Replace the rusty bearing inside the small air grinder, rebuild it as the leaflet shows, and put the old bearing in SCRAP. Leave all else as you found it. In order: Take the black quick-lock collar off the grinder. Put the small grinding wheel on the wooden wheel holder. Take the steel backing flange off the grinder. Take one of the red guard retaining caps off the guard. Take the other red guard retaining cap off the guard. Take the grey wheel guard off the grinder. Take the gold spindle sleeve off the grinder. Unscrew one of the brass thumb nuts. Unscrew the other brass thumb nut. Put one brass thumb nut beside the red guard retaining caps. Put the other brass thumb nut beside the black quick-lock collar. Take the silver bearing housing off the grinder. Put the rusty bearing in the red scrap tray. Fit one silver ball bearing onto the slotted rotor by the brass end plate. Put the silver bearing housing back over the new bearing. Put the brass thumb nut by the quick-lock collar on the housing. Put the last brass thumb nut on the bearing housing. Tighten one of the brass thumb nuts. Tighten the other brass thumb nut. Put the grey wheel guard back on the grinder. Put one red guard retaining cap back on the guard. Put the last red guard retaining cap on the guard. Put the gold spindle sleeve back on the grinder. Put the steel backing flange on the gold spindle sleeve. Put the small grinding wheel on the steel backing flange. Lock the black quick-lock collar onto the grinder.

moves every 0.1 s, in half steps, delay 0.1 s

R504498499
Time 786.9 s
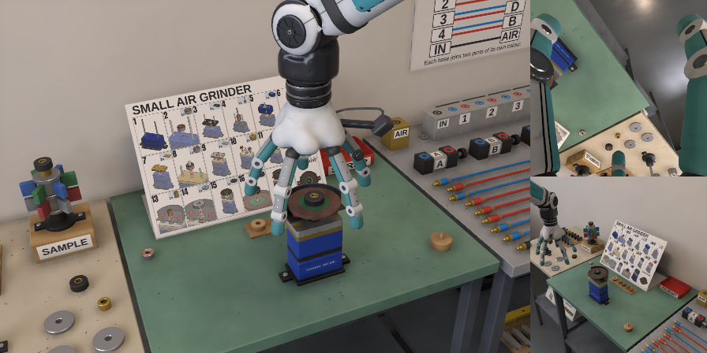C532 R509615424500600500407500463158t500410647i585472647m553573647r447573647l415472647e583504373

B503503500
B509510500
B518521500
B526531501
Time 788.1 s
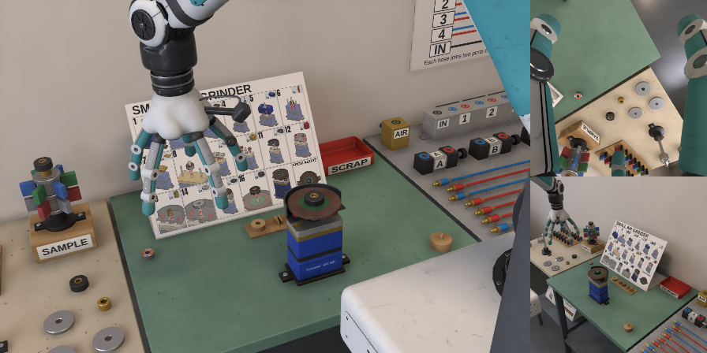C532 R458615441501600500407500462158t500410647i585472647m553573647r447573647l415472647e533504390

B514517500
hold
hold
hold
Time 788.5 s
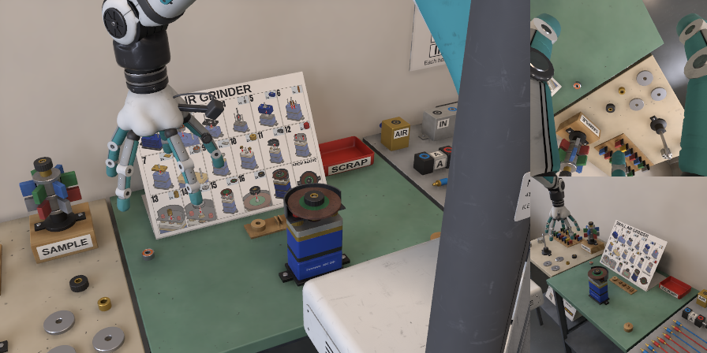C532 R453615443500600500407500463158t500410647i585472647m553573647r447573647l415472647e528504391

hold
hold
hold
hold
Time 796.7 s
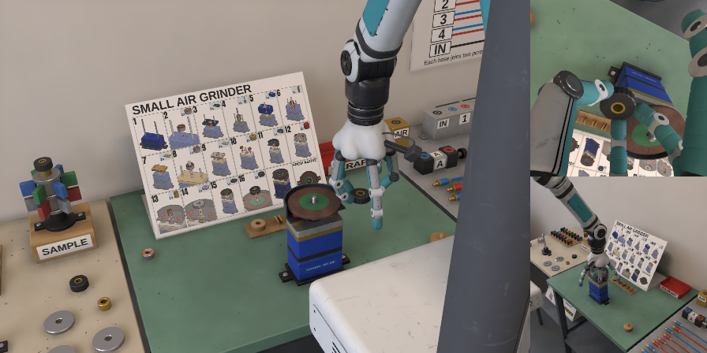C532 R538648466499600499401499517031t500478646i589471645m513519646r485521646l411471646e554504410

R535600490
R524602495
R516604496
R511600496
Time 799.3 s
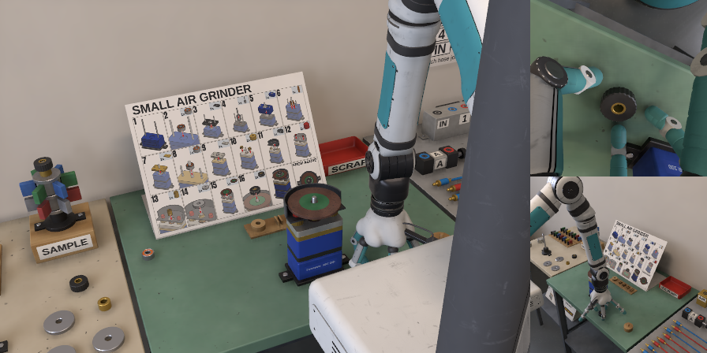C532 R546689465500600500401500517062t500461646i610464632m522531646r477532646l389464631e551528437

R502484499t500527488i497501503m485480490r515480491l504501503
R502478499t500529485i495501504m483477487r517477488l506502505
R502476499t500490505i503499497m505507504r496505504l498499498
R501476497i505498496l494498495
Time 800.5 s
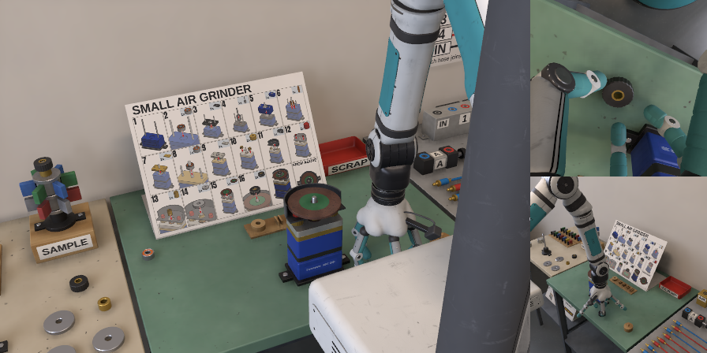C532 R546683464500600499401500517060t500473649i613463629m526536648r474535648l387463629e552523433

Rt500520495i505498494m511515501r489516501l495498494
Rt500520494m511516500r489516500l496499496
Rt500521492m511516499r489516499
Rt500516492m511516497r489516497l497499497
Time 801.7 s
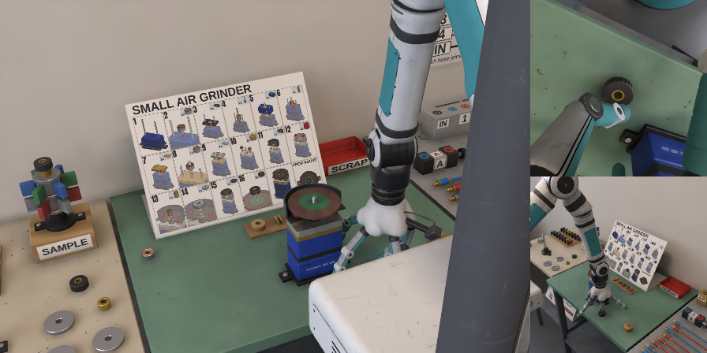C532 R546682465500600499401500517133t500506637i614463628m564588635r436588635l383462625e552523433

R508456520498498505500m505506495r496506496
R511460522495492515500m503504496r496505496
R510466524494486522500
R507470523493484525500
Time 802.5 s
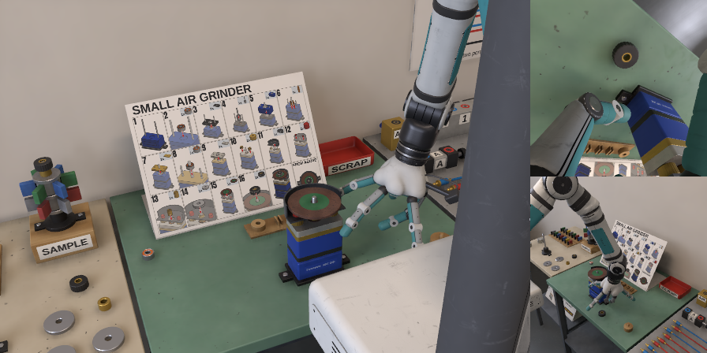C532 R547668474466593487406465497143t500506637i614463628m568593631r431595629l383462625e567521432

R490468523497466568500
R476466520499468572500
R454468510501478556500
R443480497502486536500
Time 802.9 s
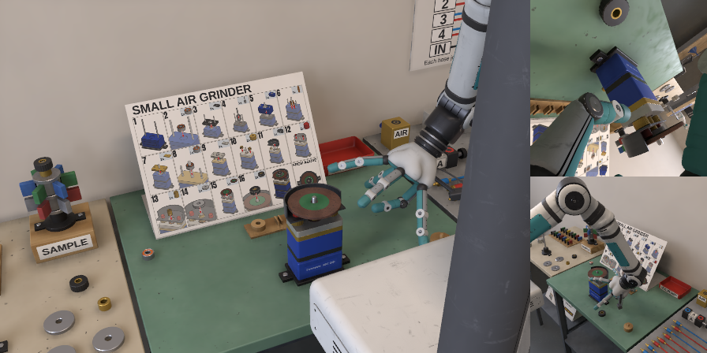C532 R541661479432569475434428480143t500506637i614463628m568593631r431595629l383462625e575532439

R448494484
R468504485
R486504491
hold
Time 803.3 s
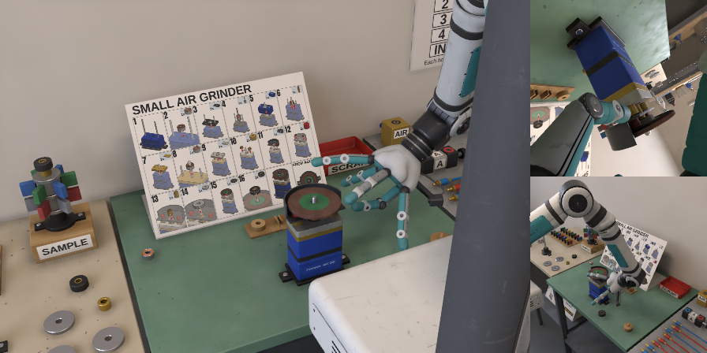C532 R533660476428564473440424477143t500506637i614463628m568593631r431595629l383462625e572533441

R501498497
hold
hold
hold
R499498498
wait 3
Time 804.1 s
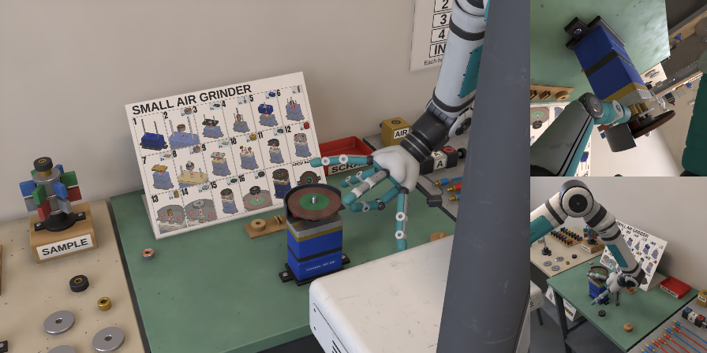C532 R533660476428564473440423478143t500506637i614463628m568593631r431595629l383462625e572533441

R490500491
R479500485
R476500484
R480498489
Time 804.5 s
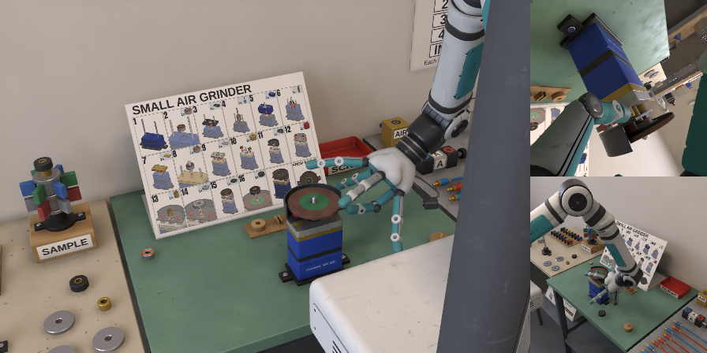C532 R530661474428564473440423478143t500506637i614463628m568593631r431595629l383462625e570532440

R483498494
R484498498
R489498500
hold
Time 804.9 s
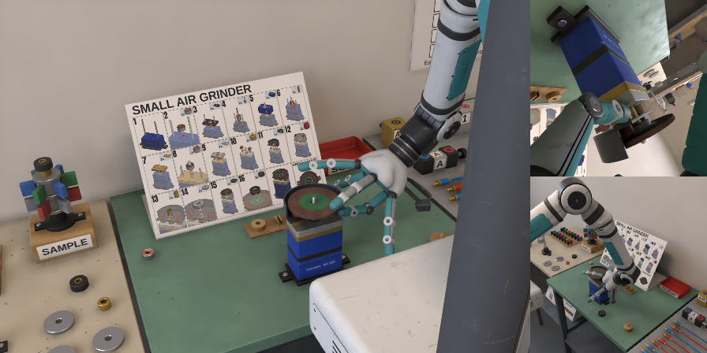C532 R527661474428564473440423478143t500506637i614463628m568593631r431595629l383462625e569532440

R495498504
R492498507
R491498510
R491500510
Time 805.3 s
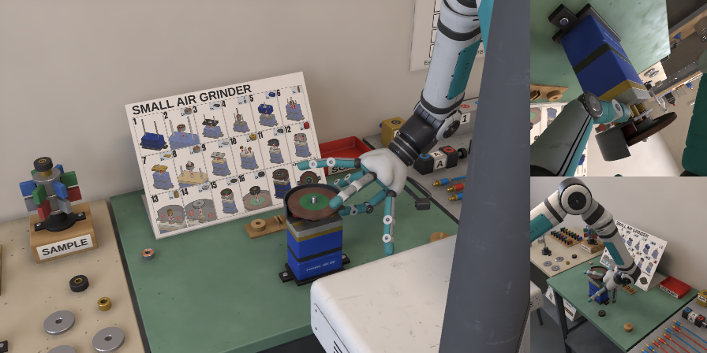C532 R527660475428564473440423478142t500505637i614463628m568593631r431595629l383462625e569532440

R490500506t500503498
R488500507t500504497
R488498507t500505496
R489498504t500505495
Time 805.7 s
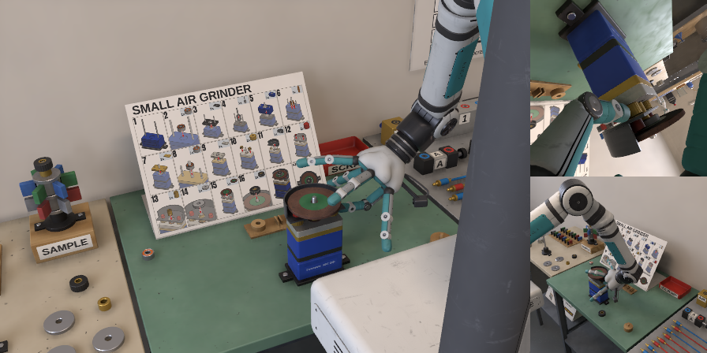C532 R526660478428564473440423477143t500506637i614463628m568593631r431595629l383462625e568533441

R489498500t500506495
R493498499t500507494
R502498499t500507494
R512498502t500507494
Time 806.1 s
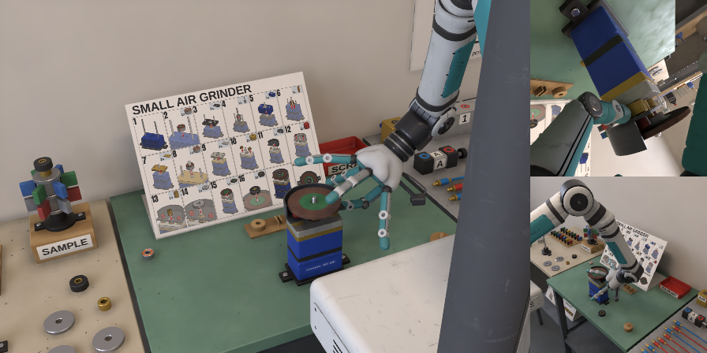C532 R526661478428564473440423478144t500507635i614463628m568593631r431595629l383462625e568534441

R520498492
R524496480t500504497
R510498472t500499501
R494500474t500494506
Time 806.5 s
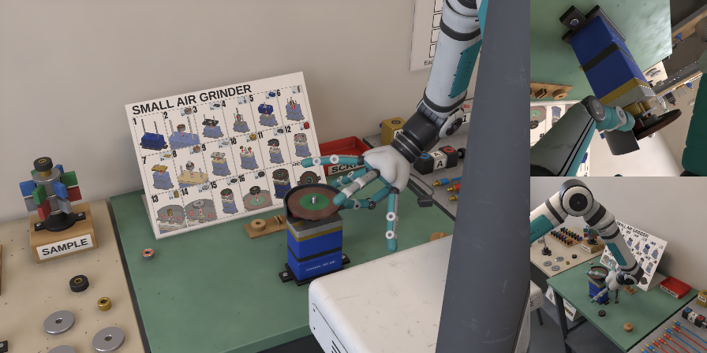C532 R529660475428564473440423478147t500512632i614463628m568593631r431595629l383462625e570532440

R483498485
R483498494t500493506
R489498500t500494504
Rt500494504
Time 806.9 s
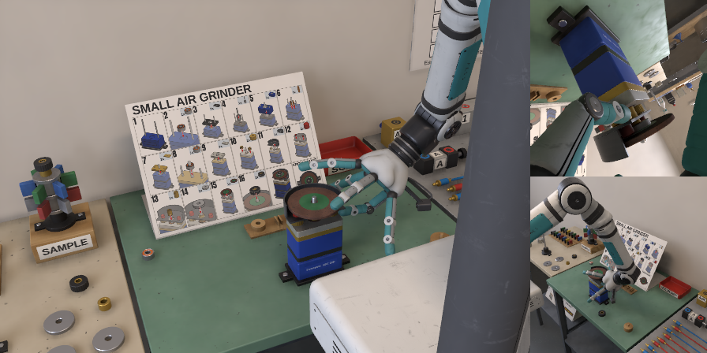C532 R527660474428564473440423478142t500505637i614463628m568593631r431595629l383462625e569532440

R491500504
R490500508
R489502511t500497503
R489502511t500500501
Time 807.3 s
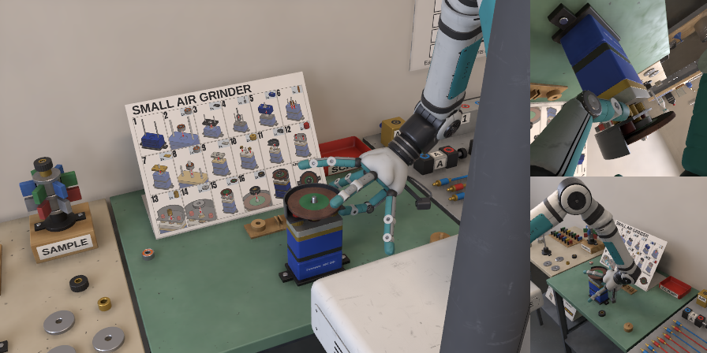C532 R527660475428564473440423478141t500504638i614463628m568593631r431595629l383462625e569532440

R488502507t500503499
R487500505t500506497
R488500507t500509494
R488500507t500511491
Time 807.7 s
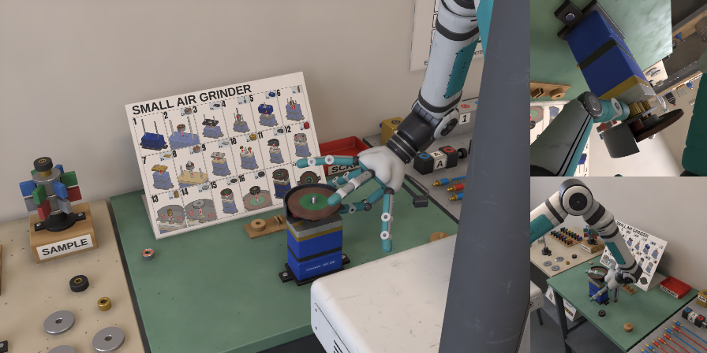C532 R526660477429564473440424477142t500504638i614463628m568593631r431595629l383462625e568533441

R488498503t500512489
R492496501t500511489
R499496503t500510489
R511496506
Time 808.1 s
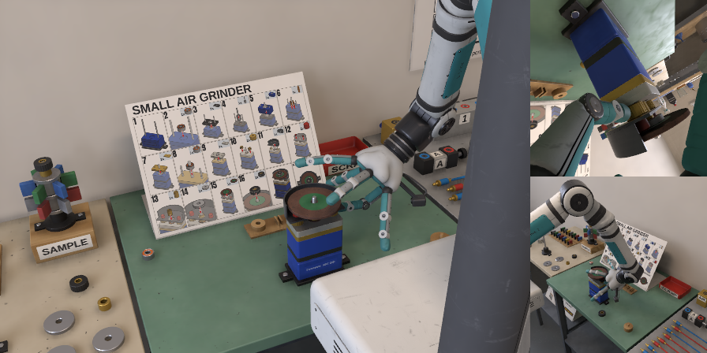C532 R526661478429565473440424477143t500506637i614463628m568593631r431595629l383462625e568534442

R527494504t500508490
R539494500t500503495
R527498498t500495506
R510500498t500492509
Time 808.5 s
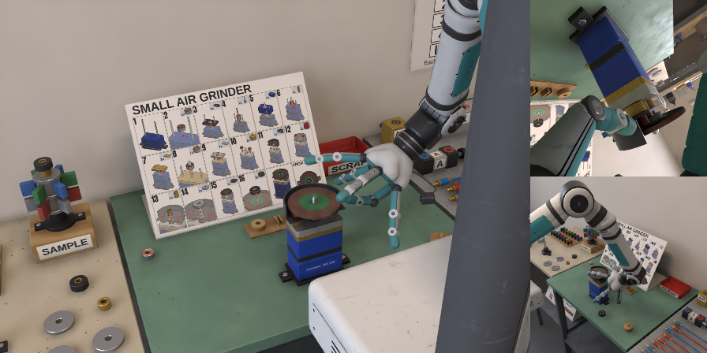C532 R532660479428564473440423477148t500513629i614463628m568593631r431595629l383462625e571534441

Rt500493508
hold
R501494497499502498500
R509478496494510490500
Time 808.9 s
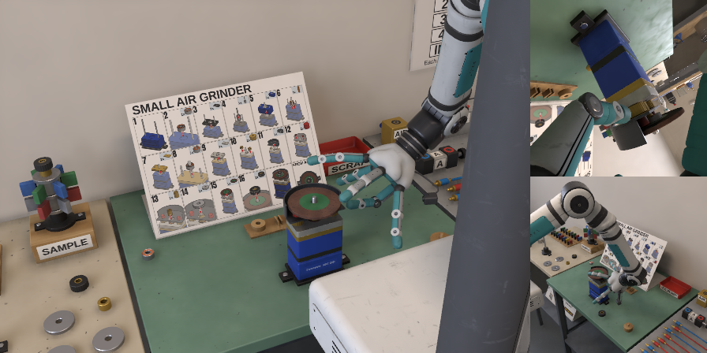C532 R532660479429565473439424478143t500506636i614463628m568593631r431595629l383462625e571534441

R516462496487520477500
R512448497479534463500
R505442496473544455500
R493442494474550452500
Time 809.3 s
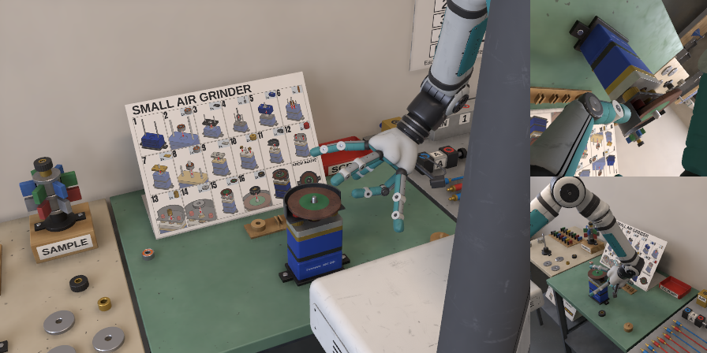C532 R535651479440577478421439505143t500506637i614463628m568593631r431595629l383462625e568521432

R484450491477552453500
R476458488480552456500
R471464486485554458500
R468470485490552463500
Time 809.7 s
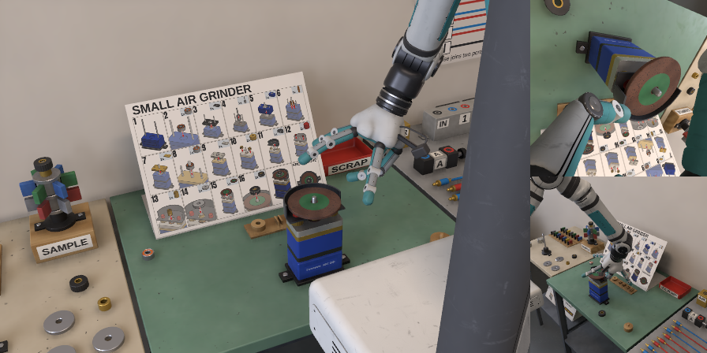C532 R530642477461591486415471545143t500506637i614463628m568593631r431595629l383462625e560509418

R465476484493550466500
R464480484494550468500
R462484485497550471500
R461488483500548472500
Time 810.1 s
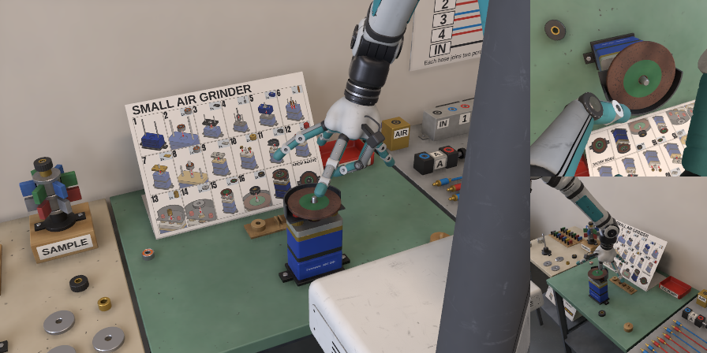C532 R523638474480598493433491574143t500506637i614463628m568593631r431595629l383462625e553504410

R460490481502548473500
R459492484505548474500
R459496484507548474500
R459498484509550475500
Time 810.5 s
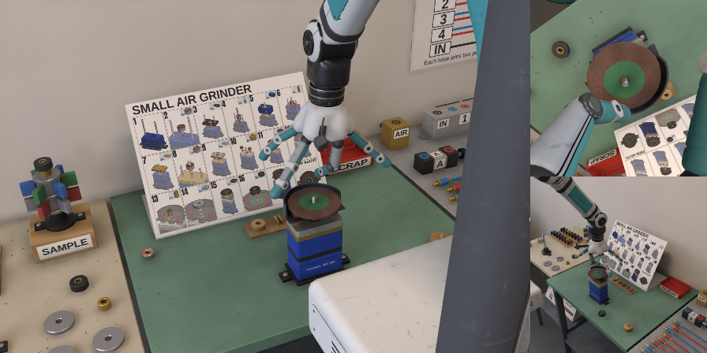C532 R514637471499600500462500592143t500506637i614463628m568593631r431595629l383462625e546503405

R458500482512550476500
R458504482513550478500
R459508484517550478500
R460510486519552477500
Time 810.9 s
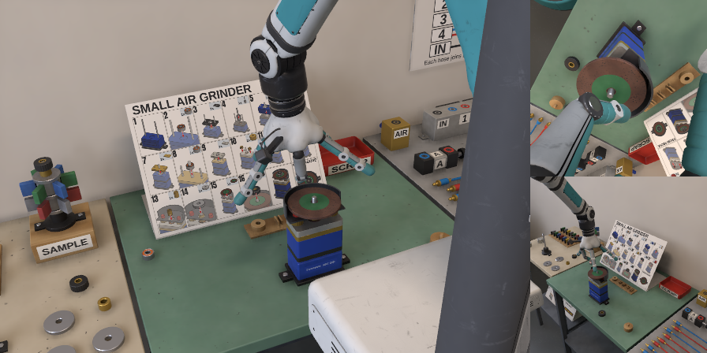C532 R505638468518598507497493600143t500506637i614463628m568593631r431595629l383462625e537505404

R460514486523554478500
R462518485528554478500
R464524484532556478500
R465530488539558478500
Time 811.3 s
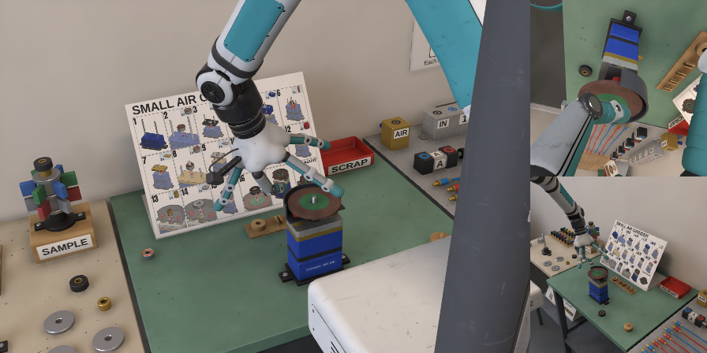C532 R497642465538591514533472590143t500506637i614463628m568593631r431595629l383462625e524512406

R471538492543558478500
R478542494546554480500
R490548497548552481500
R501554502551548482500
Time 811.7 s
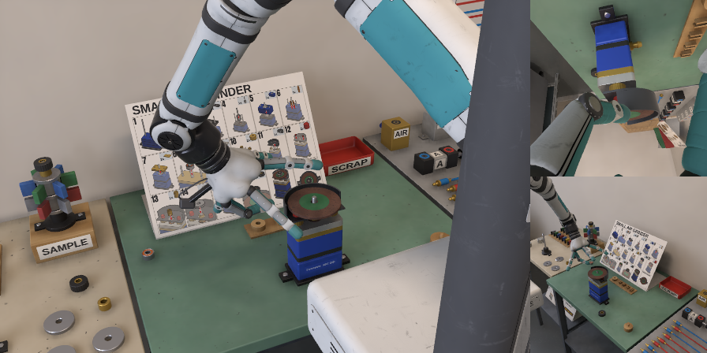C532 R492651465560577522557440556143t500506637i614463628m568593631r431595629l383462625e509526409

R509554505548540485500
R511542506537528490500
R512526504522516496500
R506510500510506498500
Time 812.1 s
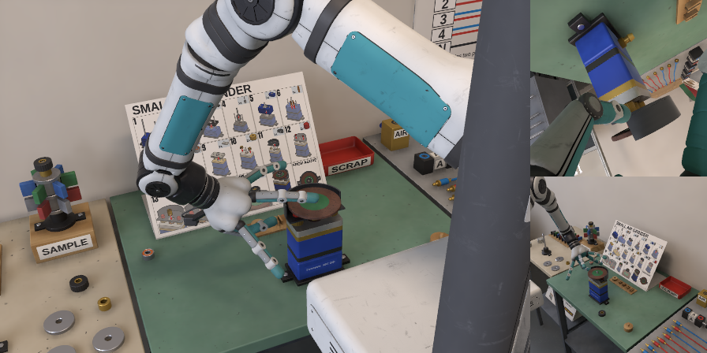C532 R494660466571565527560424524143t500506637i614463628m568593631r431595629l383462625e501539412

hold
hold
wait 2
R504498500
hold
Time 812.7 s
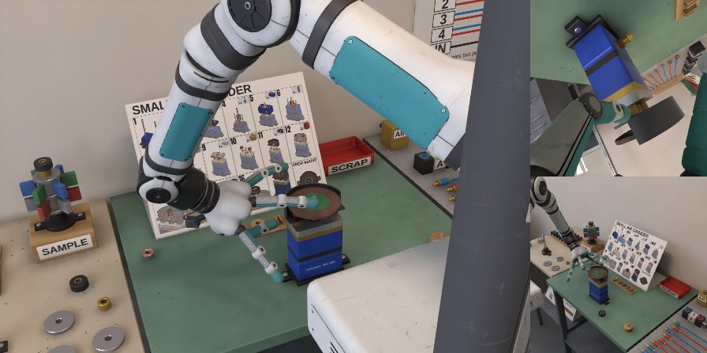C532 R494660466572564527560423523143t500506637i614463628m568593631r431595629l383462625e500539412

R504498500
hold
hold
hold
R513498506
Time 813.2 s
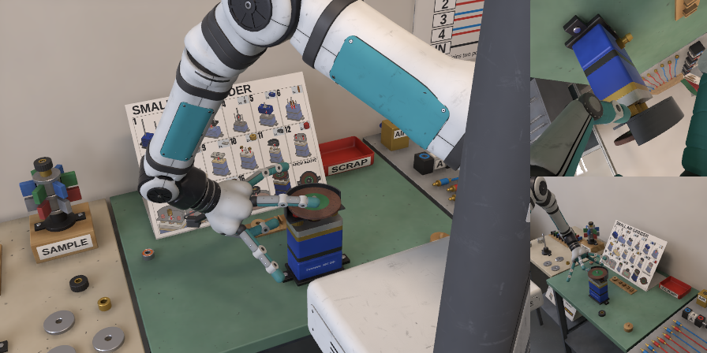C532 R495660466572564527560423523143t500506637i614463628m568593631r431595629l383462625e501539413

R522498511
R524498512
R523498510
R521498504
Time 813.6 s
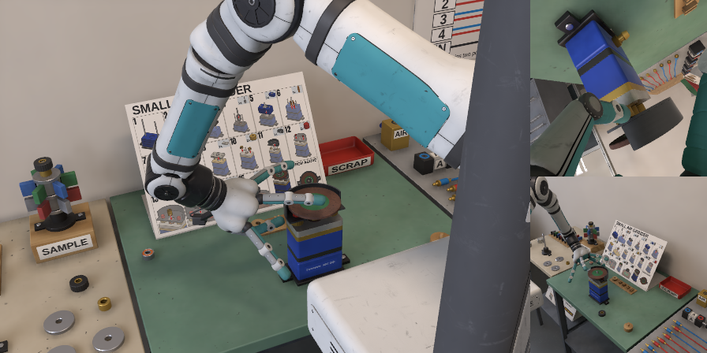C532 R498660469572564527560423523143t500506637i614463628m568593631r431595629l383462625e502538414

R519498499
R514498497
hold
R512500493t500501500
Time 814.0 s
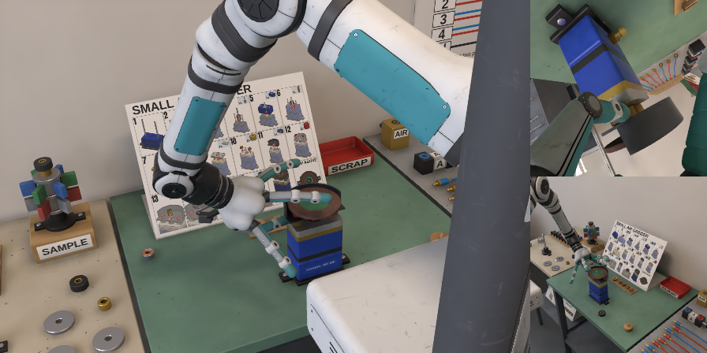C532 R500660469572564527560423523143t500505637i614463628m568593631r431595629l383462625e503537414

R513500488
R514500486
R516500485
R516500487t500503499
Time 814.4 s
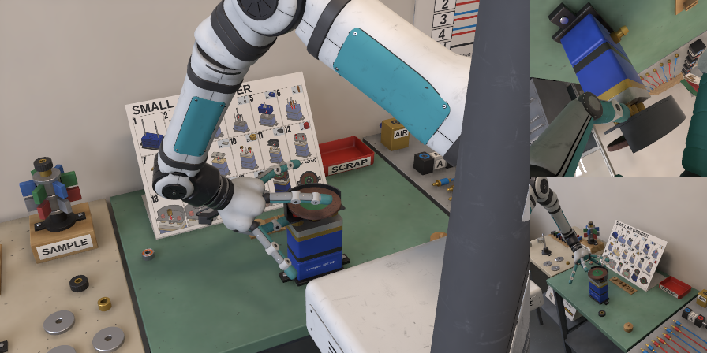C532 R500660467571564528560423523143t500505637i614463628m568593631r431595629l383462625e503536413

R517500489t500504497
R517500489t500505496
R518500491t500505495
R517500493t500506494
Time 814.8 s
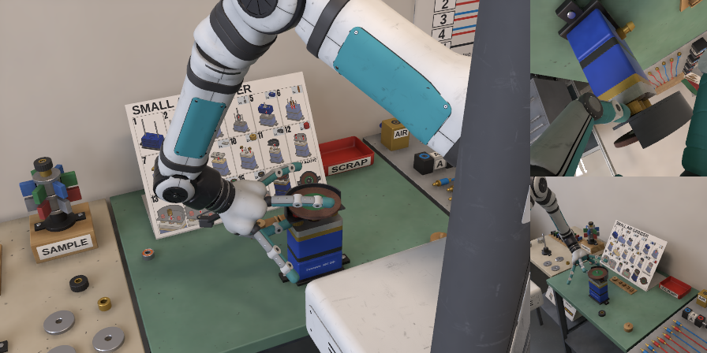C532 R501660465571564528560424523143t500506637i614463628m568593631r431595629l383462625e503536413

R513500495t500506494
R502498495t500507494
R491498495t500507494
R481498506t500506495
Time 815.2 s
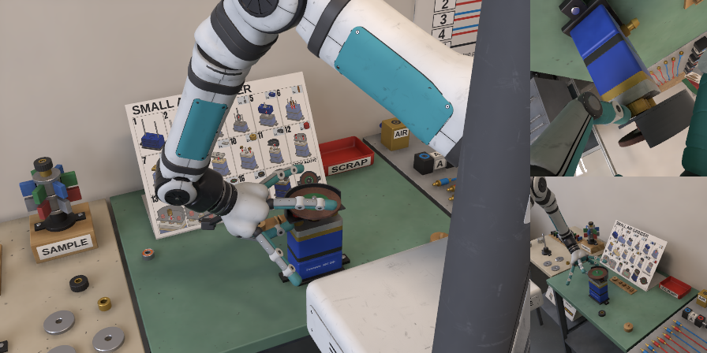C532 R502661464572564527560423523144t500507635i614463628m568593631r431595629l383462625e503536412

R479496517t500505496
R493496525t500501499
R512498523t500496504
R520498513t500492507
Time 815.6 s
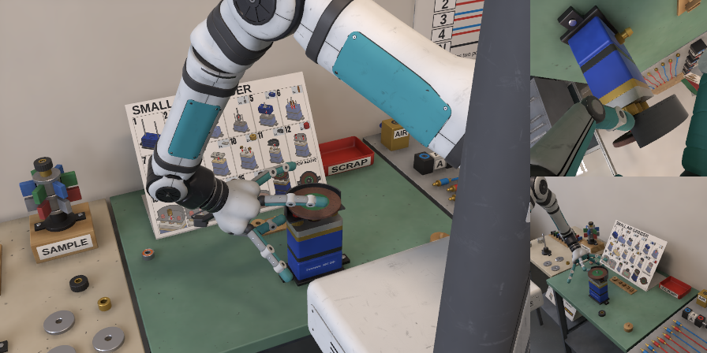C532 R498660468572564527560423523147t500512631i614463628m568593631r431595629l383462625e502538414

R522498502t500487511
R522500500t500484513
R521504498t500482514
R522506496t500483512
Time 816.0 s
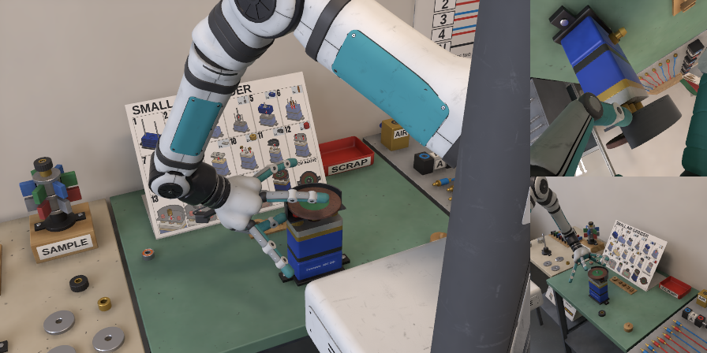C532 R500660468572564527560423523139t500500641i614463628m568593631r431595629l383462625e503537414

R512500493t500502499
R512500491t500510494
R513502488t500510494
R514500486
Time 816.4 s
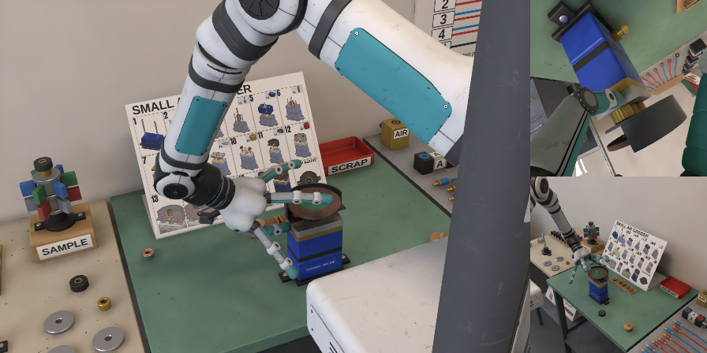C532 R501660468571564528560424523143t500494645i614463628m568593631r431595629l383462625e503537414

R516498485
R516498487
R515498490
R514500492
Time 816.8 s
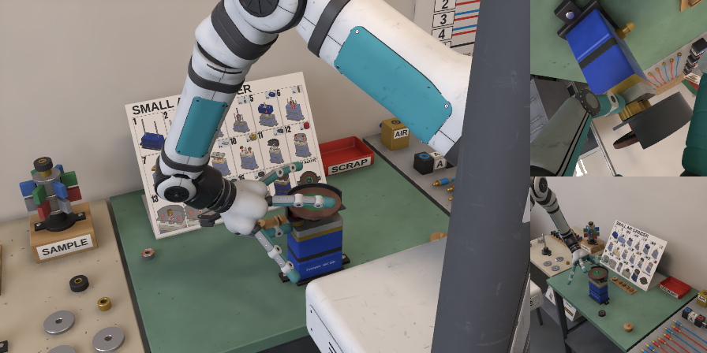C532 R501660466571565528561424523141t500497643i614463628m568593631r431595629l383462625e503535413

R512500493
R503500490
R491498488
R475498493
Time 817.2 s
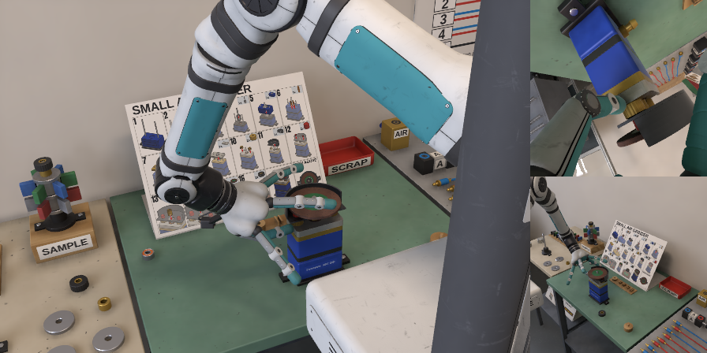C532 R501660464572564527560423523140t500501641i614463628m568593631r431595629l383462625e503536412

R466500496
R476500499
hold
hold
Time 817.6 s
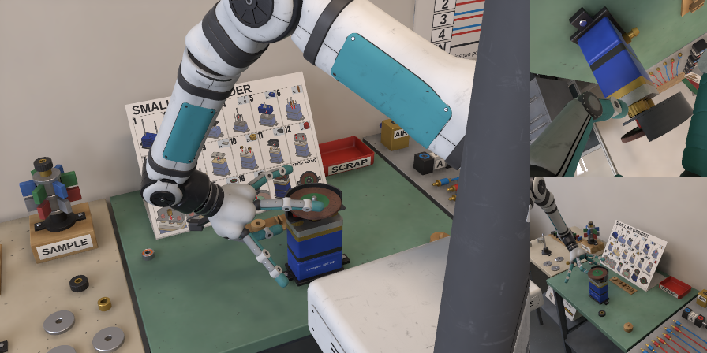C532 R496660464572564527560423523141t500502640i614463628m568593631r431595629l383462625e501538411

hold
R502498499t500483506i502500498l503501503
Rt500485504i490503509l515504513
Rt500486503i489504510l515505513
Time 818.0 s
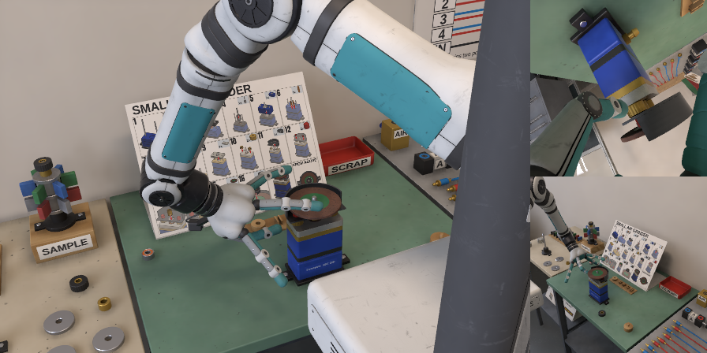C532 R496660464572564527560423523142t500495643i614463628m568593631r431595629l385463627e501538411

Rt500480505i487504511l516505512
Rt500478506l516505510
Rt500477505i496501503l514504508
Rt500478502i498501501l512504506
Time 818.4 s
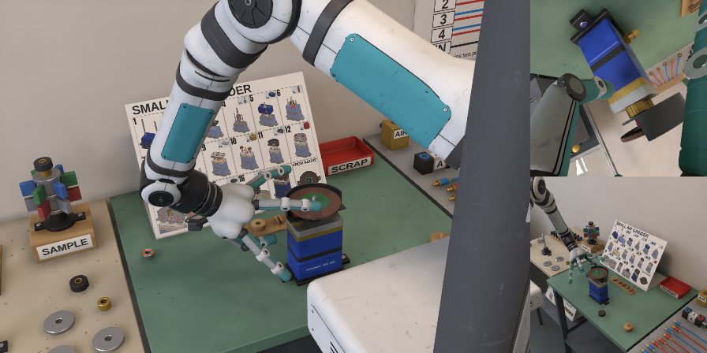C532 R496660464572564527560423523158t500471649i600467640m568593631r431595629l404469642e501538411

Rt500479501l509503504
Rt500479499i498501501l507502502
Rt500483498i494502503l506502502
Rt500485496i493502504l506502501
